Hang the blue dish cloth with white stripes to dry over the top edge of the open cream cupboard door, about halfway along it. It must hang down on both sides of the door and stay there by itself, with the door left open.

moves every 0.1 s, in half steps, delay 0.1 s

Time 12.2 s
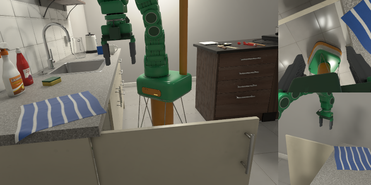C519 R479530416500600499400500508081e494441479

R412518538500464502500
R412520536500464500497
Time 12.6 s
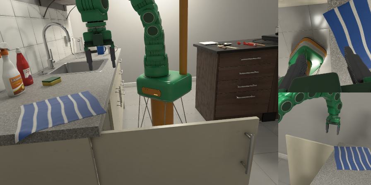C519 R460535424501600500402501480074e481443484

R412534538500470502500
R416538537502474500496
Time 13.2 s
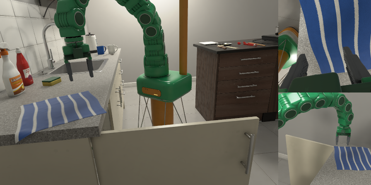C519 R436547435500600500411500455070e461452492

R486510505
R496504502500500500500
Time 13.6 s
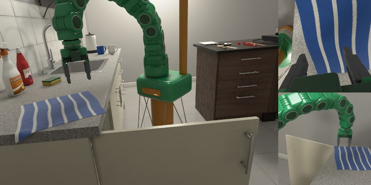C519 R434548436500600500411500454070e460453492

R500500500
R500506500
R500516500
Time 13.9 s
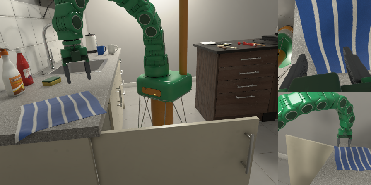C519 R434548436500600500411500454070e460453492

R502532500
R502546500
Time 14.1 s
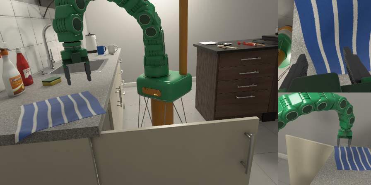C519 R434551436500600500411500454070e459454492

R504558500
R504562500
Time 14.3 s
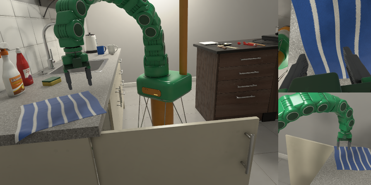C519 R434558436500600500411500454070e458458490

R502552498
R500540500
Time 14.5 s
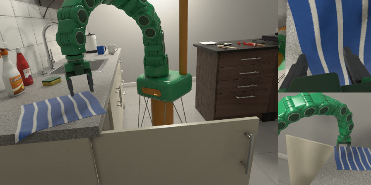C519 R435563436500600500411500454070e457460489

R500532502
R500526500
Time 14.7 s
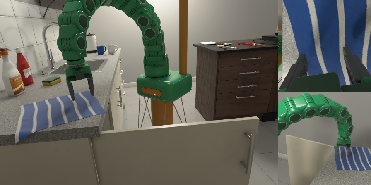C519 R435567436500600500411500454070e457462488

R500520500
R500518500
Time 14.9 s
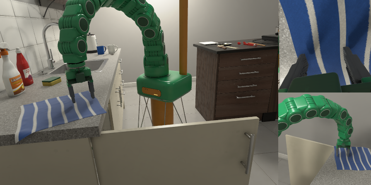C519 R435571436500600500411500454070e456464487

R502516500
R502514502
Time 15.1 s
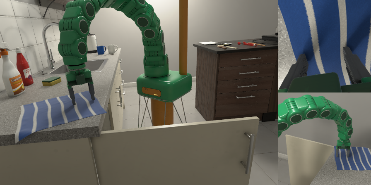C519 R434572435500600500411500454070e455465487

R500508502
hold
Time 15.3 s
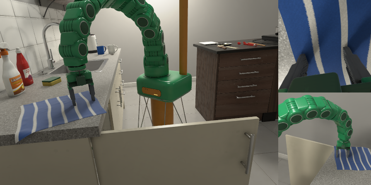C519 R435573436500600500411500454070e455466486

hold
R500508500500500500490
R500508500500500500490
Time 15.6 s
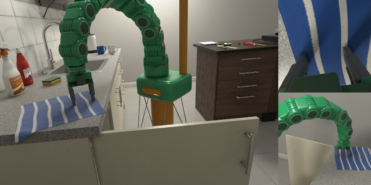C519 R435573436500600500411499454070e455465487

R500508502502500500490
R502506502502500500490
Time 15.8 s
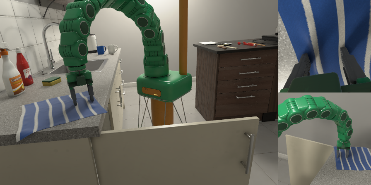C519 R434573435500600500411500454060e455466487

R502506502500500500490
R500506500500500500490
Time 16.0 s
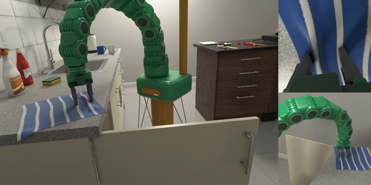C519 R435573436499600500411499454050e456465486

R500506500500500498495
R500506500500500500503
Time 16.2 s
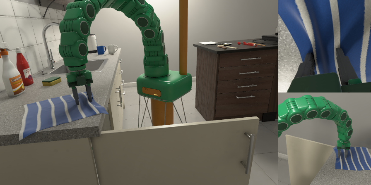C519 R434573436500600500411500454043e455465486

hold
hold
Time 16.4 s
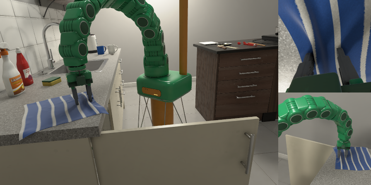C519 R434573436499600500411499454046e455466487

R502508502500500498490
hold
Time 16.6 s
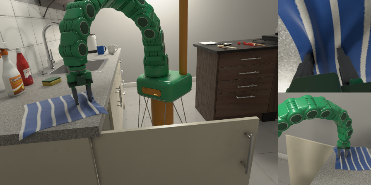C519 R434573436500600500411500454046e455465486

hold
R502508500502500500497
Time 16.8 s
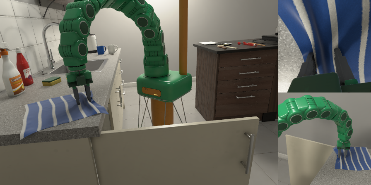C519 R435573436500600499411500454036e455466487

hold
hold
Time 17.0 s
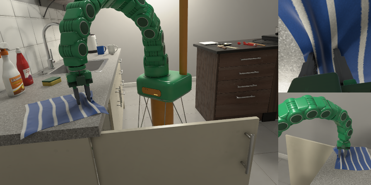C519 R435573436500600500411500454034e455466486

R502508500500500500490
hold
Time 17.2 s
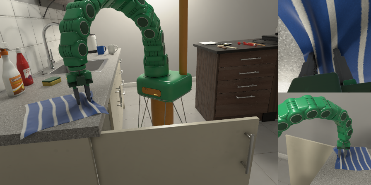C519 R435573435500600500411500454027e455466486

R500506502500500498497
hold
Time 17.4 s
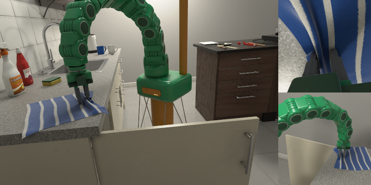C519 R435573435500600500411500454021e456465486

R500508502500500500490
hold
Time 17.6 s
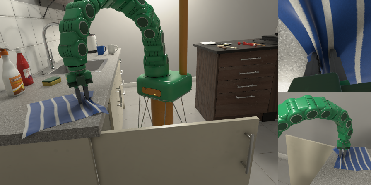C519 R434573436500600500411500454014e455466487

hold
hold
R502508500502500500494
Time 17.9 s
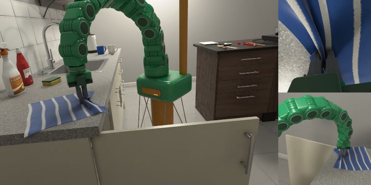C519 R434573436500600500411500454011e455466487

R502508500502500500494
R502506500500500500500
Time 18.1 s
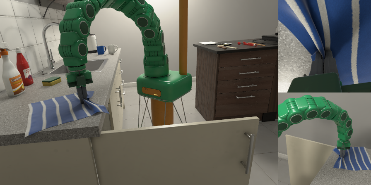C519 R434573436500600500411500454005e455466486

hold
hold
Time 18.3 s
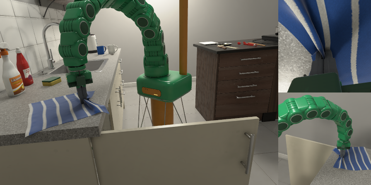C519 R435573436500600500411500454005e455466486

R500506502500500500490
hold
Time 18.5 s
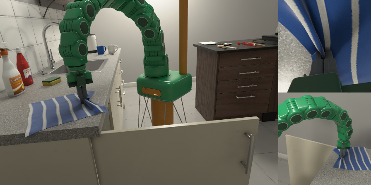C519 R435573436500600500411500454005e455466486

hold
R502508500
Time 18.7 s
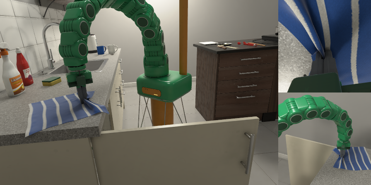C519 R434573436500600500411499454005e455465487

hold
R502504500
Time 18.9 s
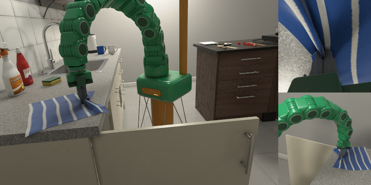C519 R435573436499600500411499454005e455465486

R500494500
R500476500
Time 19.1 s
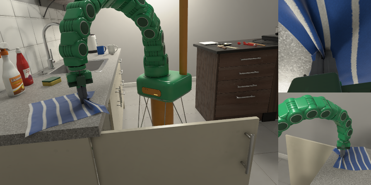C519 R435572436500600500411500454005e455465486

R500452502
R502430502500508498500
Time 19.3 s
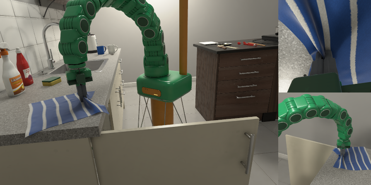C519 R435568436499600500411499454005e456462488

R500410498500518498500
R498400498502528500500
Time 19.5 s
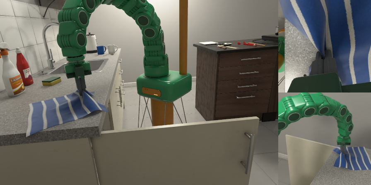C519 R435561436500600499409500458005e457460489

R498398498502534500500
R500404498502536500500
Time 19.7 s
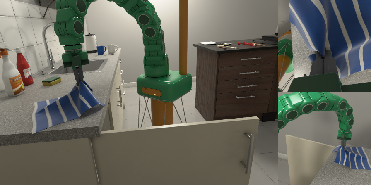C519 R435550436500600500405500468005e459454491

R500410498500536500500
R498410500500536500500
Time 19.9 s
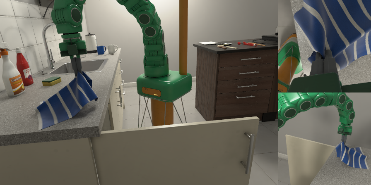C519 R435540436500600500402500481005e462449492

R500406500500536500500
R500410500502534500500
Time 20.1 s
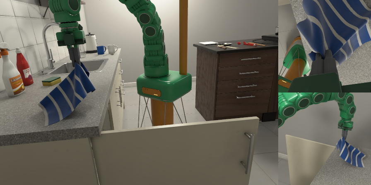C519 R435530436500600500400500494005e464445493

R498422498502526500500
R500444500502516500500
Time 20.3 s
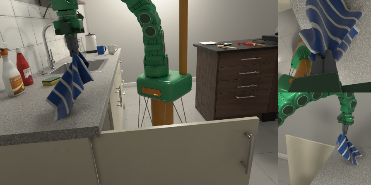C519 R435521436500600500400500506005e466441494

R500460498500510500500
R500478500
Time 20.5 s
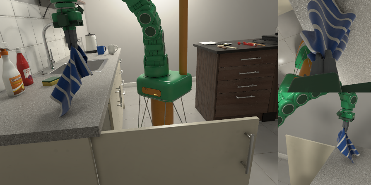C519 R435515436500600500401500511005e468439494

hold
hold
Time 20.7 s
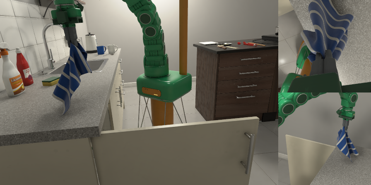C519 R435514436500600500401500512005e468438494

R500500498
hold
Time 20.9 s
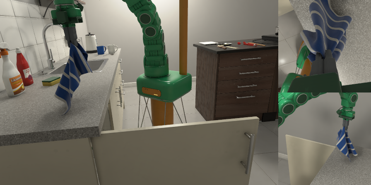C519 R435514436500600500401500512005e468438493

hold
hold
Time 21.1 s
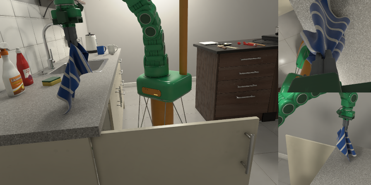C519 R435514436500600500401500512005e468438493

hold
hold
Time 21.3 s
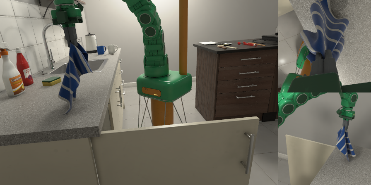C519 R435514436500600500401500512005e468438493

hold
hold
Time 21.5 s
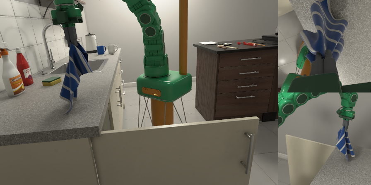C519 R435514436500600500401500512005e468438493

hold
hold
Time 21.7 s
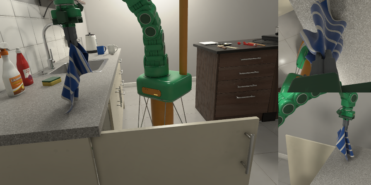C519 R435514436500600500401500512005e468438493

hold
hold
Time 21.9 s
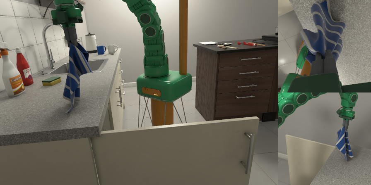C519 R435514436500600500401500512005e468438493

hold
hold
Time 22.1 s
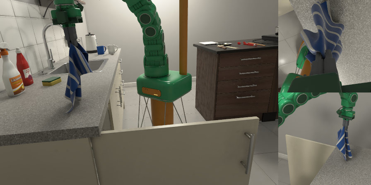C519 R435514436500600500401500512005e468438493

hold
hold
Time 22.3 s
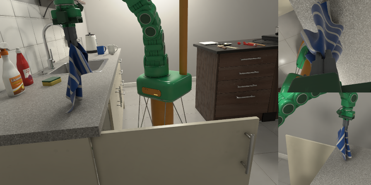C519 R435514436500600500401500512005e468438493

hold
R508500498500502500500
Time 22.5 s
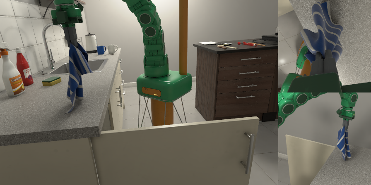C519 R435514436500600500401500512005e468438493

R520502497500506500500
R538504496500510500500
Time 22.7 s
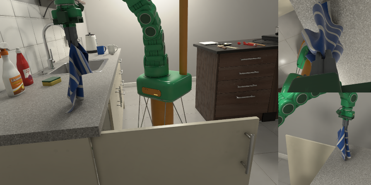C519 R437514435500600500401500514005e469437493

R556508492500516500500
R575508489500526500500
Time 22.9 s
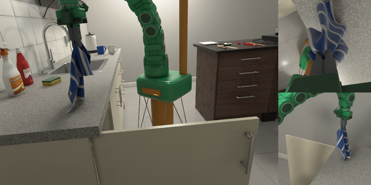C519 R441515435500600500402500518005e471437494

R585508487500532500500
R585510487500536500500e542492502
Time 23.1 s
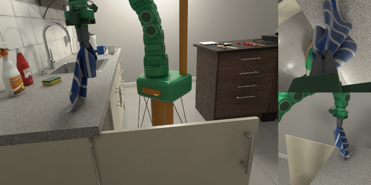C519 R449516433499600500404499528005e475436494

R579512487500536498500
R575512487500536498500
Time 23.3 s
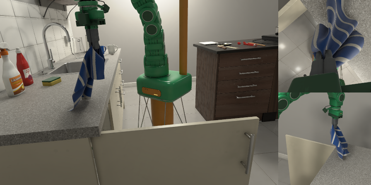C519 R458517432499600500409499541005e480434494

R570516491500536498500
R568518491500536498500
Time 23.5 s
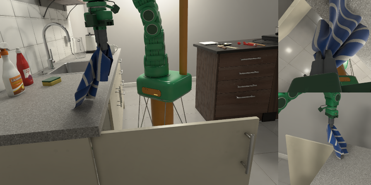C519 R468519430499600501417499556005e487434492

R565518489498538500500
R565518489498538500500
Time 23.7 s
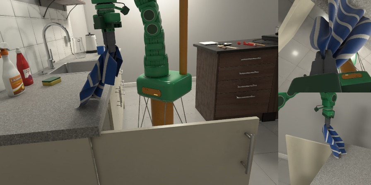C519 R473521430500600500423499564005e489434492

R564522493500536498500
R562526493500536498500
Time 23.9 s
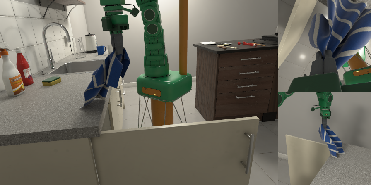C519 R480523428499600500433500574005e494434491

R560528490500536500500
R561532488500536500500
